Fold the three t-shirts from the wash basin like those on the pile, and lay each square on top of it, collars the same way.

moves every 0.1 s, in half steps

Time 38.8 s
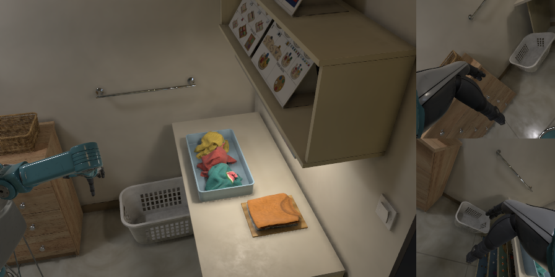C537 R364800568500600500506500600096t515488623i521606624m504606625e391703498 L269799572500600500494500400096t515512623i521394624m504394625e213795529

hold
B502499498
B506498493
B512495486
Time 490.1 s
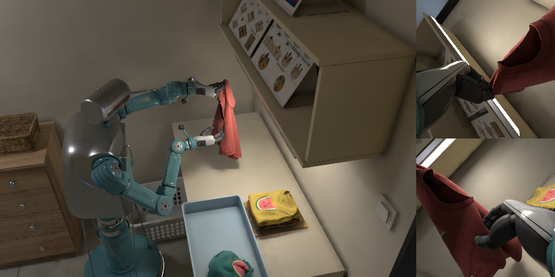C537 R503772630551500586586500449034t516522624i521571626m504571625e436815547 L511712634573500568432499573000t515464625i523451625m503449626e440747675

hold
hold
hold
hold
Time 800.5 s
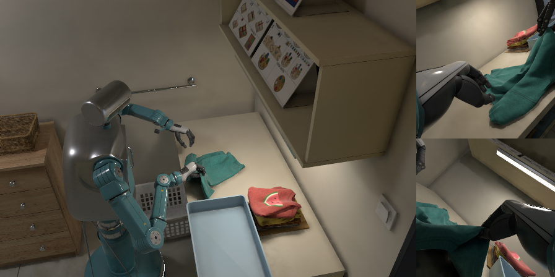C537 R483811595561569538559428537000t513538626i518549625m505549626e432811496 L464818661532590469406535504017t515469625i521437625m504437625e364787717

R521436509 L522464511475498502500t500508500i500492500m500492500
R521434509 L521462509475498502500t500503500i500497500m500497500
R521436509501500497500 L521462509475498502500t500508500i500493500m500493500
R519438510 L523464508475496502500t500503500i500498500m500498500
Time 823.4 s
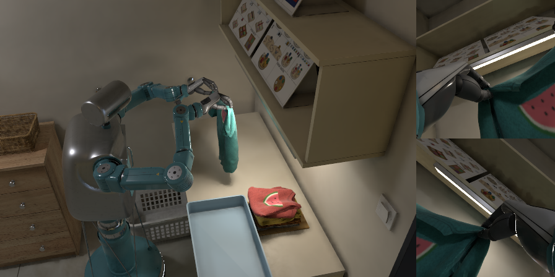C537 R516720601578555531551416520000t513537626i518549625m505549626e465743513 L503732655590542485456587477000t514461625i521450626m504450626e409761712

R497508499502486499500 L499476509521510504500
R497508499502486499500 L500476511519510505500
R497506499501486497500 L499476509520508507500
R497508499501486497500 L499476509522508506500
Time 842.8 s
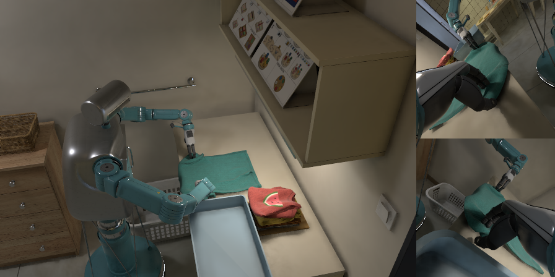C537 R480839582499599511486489598036t515521624i521573625m504572625e459765495 L466839667503599490473511596038t515479624i521427625m504427625e391796708

R500504500 L500504500
L500506500
R501506502
R501506502 L500504500
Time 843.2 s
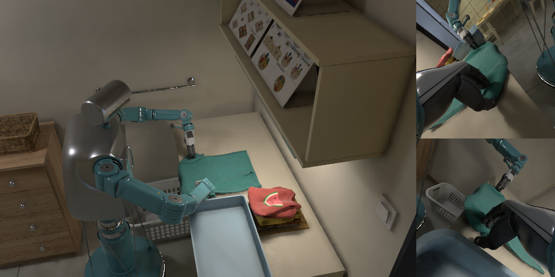C537 R480840582498599511486489598036t515521624i521573625m504572625e459765495 L466840667503599490473511596038t515479624i521427625m504427625e391797707

L500504500
R500504500t500501500 L499506498
R501504502t501506500i500498500m500498500 L501506497t501493499i500504499m500502499
R501506502t500502500i500499500 Lt501487498i500508499m500504499
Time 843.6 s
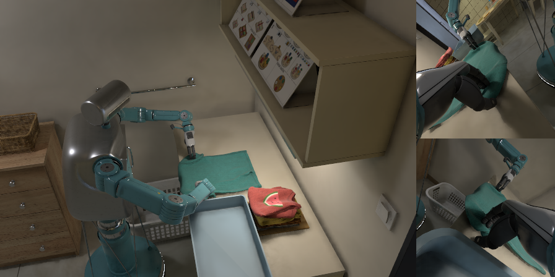C537 R480841582498599511486489598033t515524624i521572625m504572625e459766495 L466841667503599490473511596033t515476624i521429625m504428625e391797707

R501506502t500503500i500499500 L500504500t501483496i500510498m500505499
Rt500508498i499494499m500496499 L500504500t501486497i500508499m500505500
R500504500t500501500i499500500m500499500 L500506500t500494499m500504500
R500506500t500498500i500499500 Lt500501501i500501500
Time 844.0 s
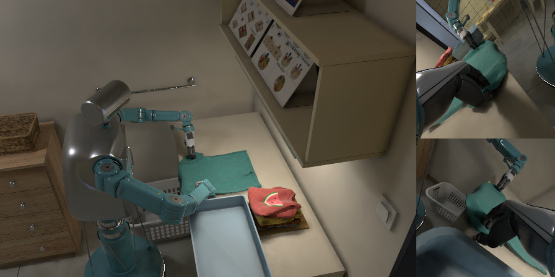C537 R480842582499599511486489598025t515529623i521569625m504569625e459766496 L466842667503599490473511596012t516462621i521438623m504433624e391797707

Rt500495501 L499506498t499504502i500499501m500502500
R500506500t500495501 Lt499505502i500498501
Rt499495501m500501500 L500508500t499505502
R499506498t499494501 Lm500501501
L500506500t499506502i500499501
Rt500496501
R500506500t500502500i500499500m500499500 L500506500t499508502i500498501m500499500
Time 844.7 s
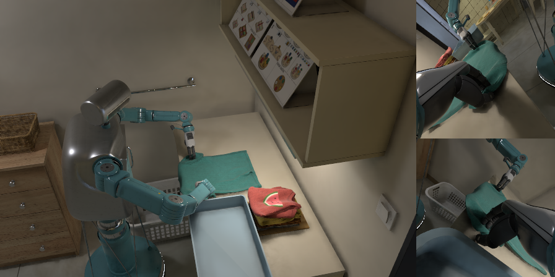C537 R480842583499599511486489598027t515527624i521569625m504569625e459767496 L466842666503599490473511596014t516464622i521435625m504435625e391798707

Rt500508498i500495499m500497499 L500506500t499509502i500497500m500497500
R498504501t501514497i500491498m500495499 L500504500t499510502
R498504501t501514496i500491498m500495499 Lt499511502
Rt501509498 Lt499512502
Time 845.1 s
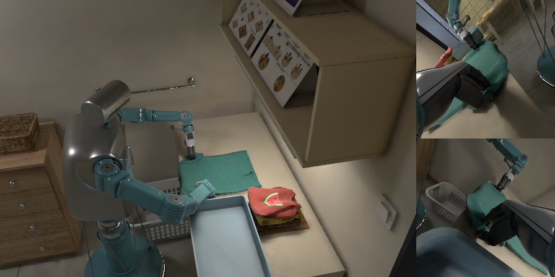C537 R480842583499599511486489598008t516540621i521561623m504565624e459767496 L466842666503599490473511596020t516468623i521433625m504432625e392798707

R500502500t500502500m500498500 Lt499512502
R500504500t499497502i500501501 Lt499512502
Rt499494502i500502501m500500501 Lt499512502
Rt499494502m500500501 Lt499512502
R500504500i500502501 L500506504t499512502
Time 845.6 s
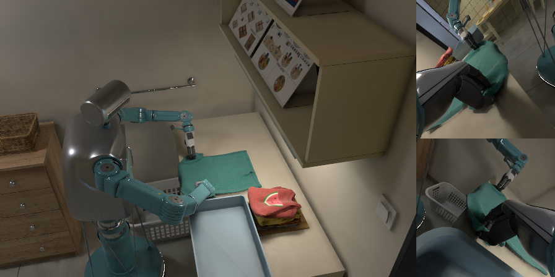C537 R480842583499599511486489598010t516537622i521561624m504563624e459767496 L466842666503599490473511596025t515472624i521433625m504432625e392797707

Rt500496501i500503501
R501506502 L499506503t500503501
Rt500495501i500502501m500501501 Lt500494498i500504499m500502499
Rt499494502i500502501 Lt501486497i500508498m500504499
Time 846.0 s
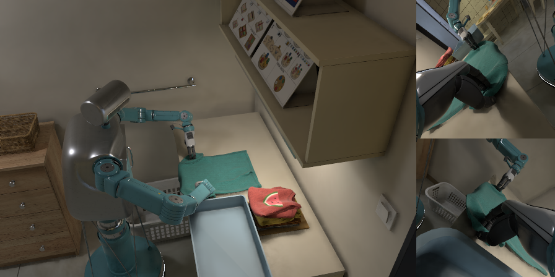C537 R480842583499599511486489598013t516535623i521563624m504563624e459767496 L466841666503599490473510596026t515474624i521433625m504432625e392797707

R500504500t499494502m500502501 L500504500t501483495i500510497m500506498
L501502497
R500506500t500502499i500497499m500499500 L501502497t501492498i499505499m500504499
Rt500509497i500493498m500497499
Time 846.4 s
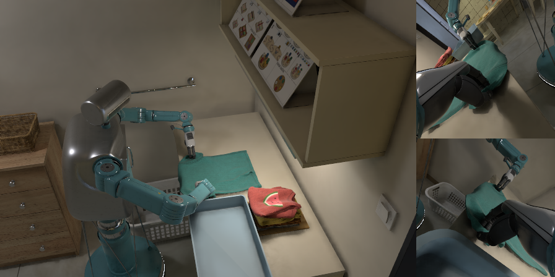C537 R480842583499599511486489598015t516534623i521564625m504564625e459767496 L466842666503599490473511596004t516459620i521442622m504438623e392798707

R500504500t501513495i499491497m500495498 L502504499t500496499i500503500m500503500
Rt501511497m500496499 L502504499t500495499i500504499m500503500
L500506500m500503500
R500504500i500496499 L500506500t500497500i500503500
